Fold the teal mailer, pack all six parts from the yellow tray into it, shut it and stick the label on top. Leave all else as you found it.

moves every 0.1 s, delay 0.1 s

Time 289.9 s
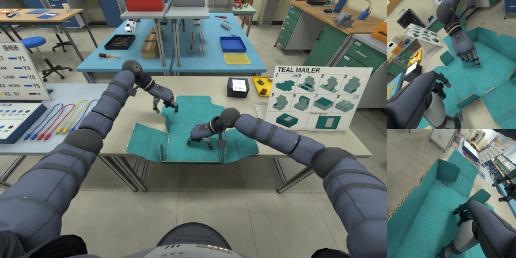C551 R509639342498600502402498520068t515487623i512597626m506544575r490540566l478539560e597589293 L472619376500600498400500502044t515493619i515413620m506456574r490460566l479461559e426585308 E502550

Ri505499500 L499534504
Rt501501500i506500500 L499531503
L499519502
Rt501502501i507500501 L499507502
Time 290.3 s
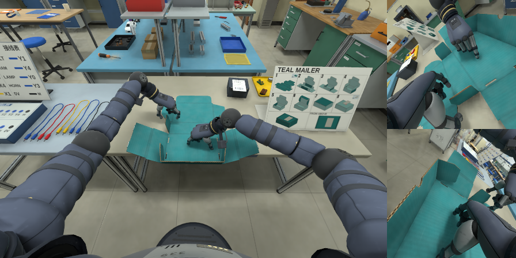C551 R509639342498600502402498520069t515486622i513597625m506544575r490540566l478539560e598589293 L472632377500600499400500502044t515493619i515413620m506456574r490460566l479461559e428588307 E502550

Rt500503501
Ri507498502
Ri507497502
Rt500503501
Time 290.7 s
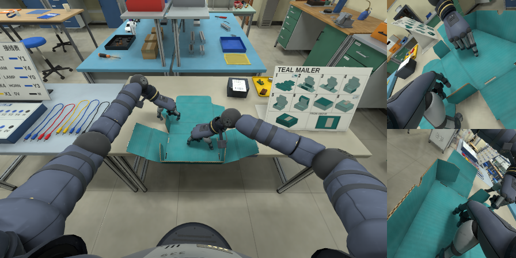C551 R509639342498600502402497521069t516487623i514597626m506544575r490540566l478539560e598589293 L472632378500600499400500502044t515493619i515413620m506456574r490460566l479461559e428588307 E502550

Ri507497501 L498501502
Ri507498501
Rt499504501 L498501502
hold
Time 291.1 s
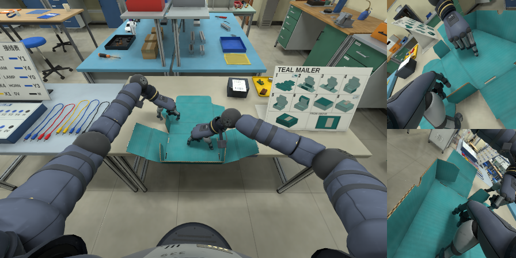C551 R509639342498600502402497521069t516487623i515597626m506544575r490540566l478539560e598589293 L471632378500600499400500502044t515493619i515413620m506456574r490460566l479461559e428588307 E502550

Ri507499501
Rt499504501
Ri507499501
Rt499505501
Ri507499500
Rt499506501i507500500
Rt499505501
Ri507499501
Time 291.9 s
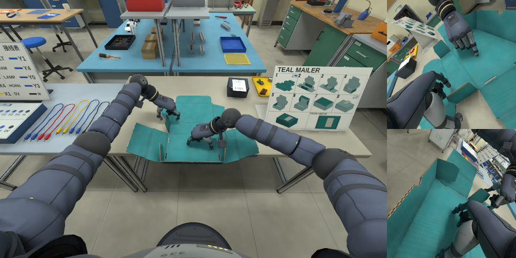C551 R509639342498600501402498521069t516488623i516599625m506544575r490540566l478539560e598588293 L471632378500600499400500502044t515493619i515413620m506456574r490460566l479461559e428588307 E502550

Ri507498501
Ri507497501
hold
Rt498504501i506496502
Ri506495502
Ri506495502
R499517495498498495500
Ri506495501
Ri506496501
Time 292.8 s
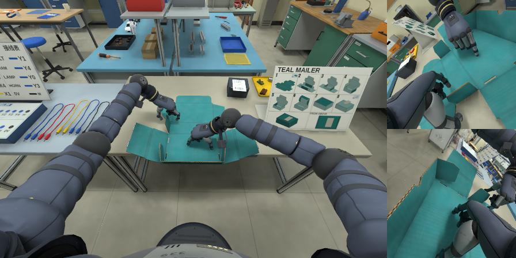C551 R509639342498600502402498521069t515487622i516598626m506544575r490540566l478539560e598589293 L471632378500600499400500502044t515493619i515413620m506456574r490460566l479461559e428588307 E502550

hold
Rt498505501
L499502501t500498497i500504493
Ri506495502 L498503497t500495492i500505492
L498504494500499499500i500504492
Ri505494502 L498504496t500495493i501505493
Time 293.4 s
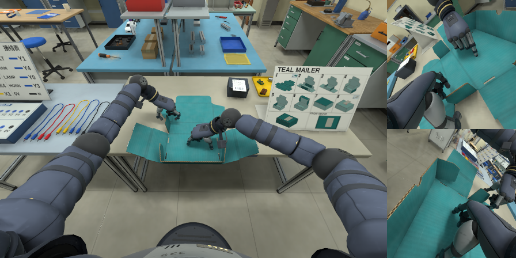C551 R509639342498600502402498521068t515488623i516598626m506544575r490540566l478539560e598589293 L471632376500600500400500501036t515489612i515418612m506456574r490460566l479461559e426590306 E502550

Lt501495494i501505495
Ri505495501 L499501501500500500500t501495496i501505498
Ri505496501 Lt501496498i500504500
Ri505497501 Lt501495499i501505500
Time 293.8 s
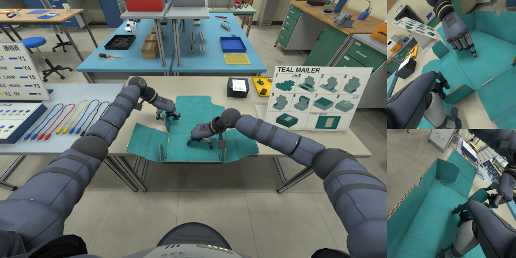C551 R509639342498600502402498521068t515488623i516598626m506544575r490540566l478539560e598589293 L471632376500600500400500501027t516483607i516425608m506456574r490460566l479461559e425590305 E502550

L499502502t501495500i501505500
Li501505500
Lt500497500i500505500
Ri505497501 Li500505500
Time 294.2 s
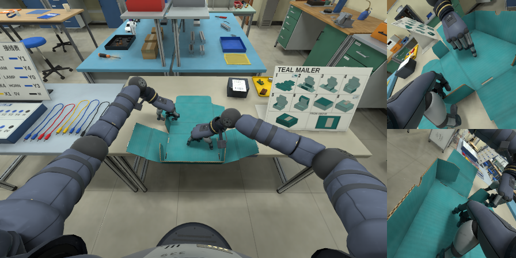C551 R509639342498600502402498521068t515489623i515598626m506544575r490540566l478539560e598588294 L471632376500600500400500501019t517478607i517431608m506456574r490460566l479461559e426590305 E502550

Lt500498500i500505500
Ri505498501 Lt501497500i501505500
Rt499504501 Lt501496500i501505500
Lt501496500i501505500
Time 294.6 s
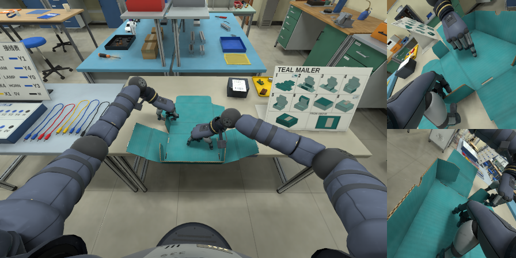C551 R509639342499600502402498521068t515489623i515598626m506544575r490540566l478539560e598588294 L471632376500600500400500501012t517474607i518437608m506456574r490460566l479461559e426590305 E502550

Rt500504500 Lt500496500i500505500
Ri506499500 Lt500496500i500505500
Lt500496500i501505500
Rt500504501 Lt500496500i501506500
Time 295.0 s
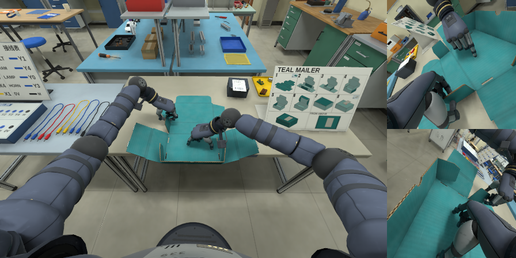C551 R509639342499600502402499521068t515489622i516599625m506544575r490540566l478539560e598588294 L471632376500600500400500501003t518468607i519444608m506456574r490460566l479461559e426590305 E502550

Ri505498501 Lt500496499i501505499
Ri505497502 Lt500496499i500504499
Ri505496502 Lt500496500
Lt500498498i500503498r500500499
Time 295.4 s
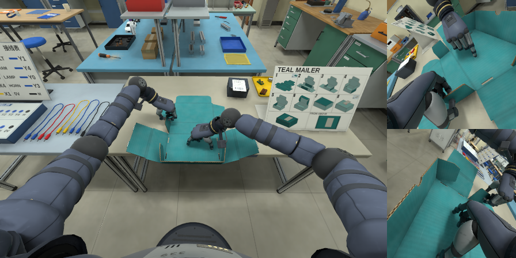C551 R509639342499600502402499520067t515489623i515599626m506544575r490540566l478539560e598588294 L471632376500600500400500501000t518465607i519449607m506456574r490460566l479461559e426590305 E502550

Ri505496501 Lt501491494i502509494m500500497r500500497l500500498
Lt502483489i503515489
Lt503480487i504518486m500500497r500500497l501500497
Lt502485491i503514490m500500497r500500497
Lt502485492m500500497r500500497l501499498
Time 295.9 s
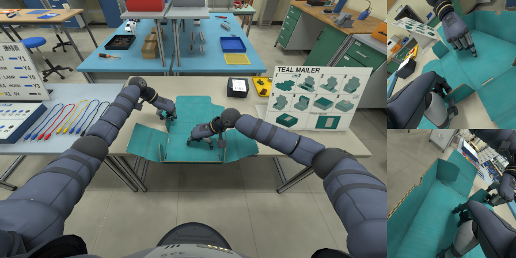C551 R509639342499600502402499520068t515489623i516599625m506544575r490540566l478539560e597588294 L471633376501600500400501501000t518464606i520450607m506456571r490460562l479461556e426590305 E502550

Rt501503500 Lt502483490i503516489m500500497r500500497l501499498
Ri505495502 Lt502481488i504518487m500500497r500500497l500500498
Lt503479486i505519484m500500497l500500498
Rt501504501 Lt503478486m500500497r500499497l500500498
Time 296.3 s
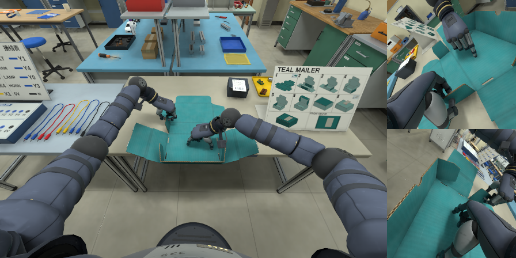C551 R509639342499600502402499520068t515489622i516599626m506544575r490540566l478539560e597588294 L471632376501600500400501501000t518464606i519450607m506454568r490460559l479460553e426590305 E502550

Lm500500497l500499498
Lm500500497
Ri505496501 L499500500502500500500
R499516496498499498500i505497501 L498495493507500500500i505519484r500499499l500499499
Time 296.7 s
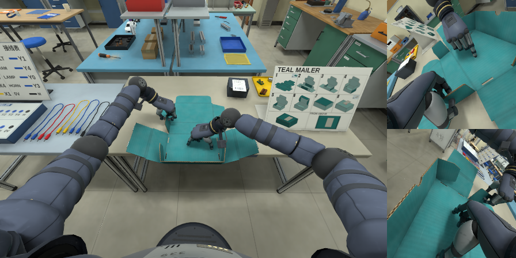C551 R509639342499600502402499520067t515489622i516599626m506544575r490540566l478539560e597588294 L471632375501600501400501501000t518464606i519450607m506453567r490459557l478459552e425591305 E502550

Rt501503501i505497501 L498491486511499500500
R500516496498499498500i504498501 L498488480515499500500
Ri502498500 L500489476517500499500m500501498r499498499
Ri502499500 L501492473517500499500t503479486i505518484
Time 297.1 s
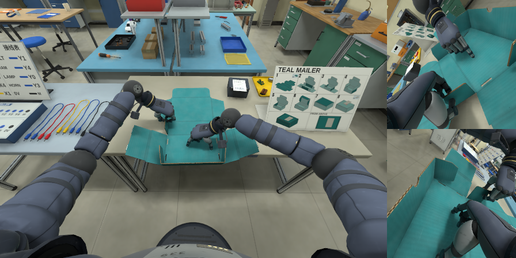C551 R509639341498600501402498519068t515488623i520598626m506544575r490540566l478539560e598589293 L471628368500598522400500501000t518464607i519451608m506453565r490458556l478458551e414599293 E502550

Ri501499500 L501497471517500499500t503478484i505519482
Ri499499500 L501503470517500500500m500501498
R502509499t501503500i497498500 L501510470517501500500t503478485
R502489499i496497500 L501517471516501500500
